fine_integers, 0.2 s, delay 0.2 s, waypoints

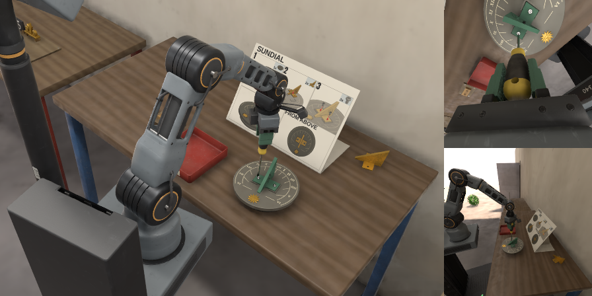R 485 -105 1061, 0 0 -100, -82 -57 0, 31. Base. Camera -531 -476 1982, 66 33 -67, 47 -88 3
48478,-10473,106077,-27856,14519,4,3141,0,0,0

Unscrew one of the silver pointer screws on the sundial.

48096,-10582,106171,-17835,25852,10,67,-21,0,-4
